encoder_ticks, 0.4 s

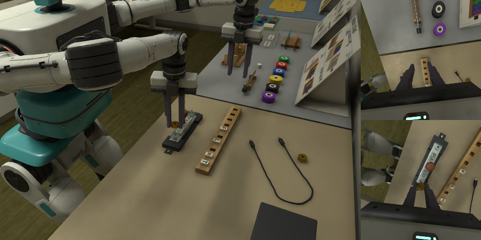R joints 104 3 -102 94 -76 78 -15, 383 56 84, 0 -1 -100, 97 23 0, 25. L joints 97 51 -85 84 93 -101 -61, 515 330 156, 0 0 -100, 100 -7 0, 44. Torso joints 254. Base. Camera 661 -628 613, -29 77 -57, 94 35 0
3234,2077,885,3113,1178,2939,1876,25,3153,2634,1081,2999,3108,897,1350,44,254,0,0,2048

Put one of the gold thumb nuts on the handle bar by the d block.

3216,2070,868,3110,1161,2919,1881,21,3152,2634,1081,3000,3107,899,1350,44,255,0,0,2048
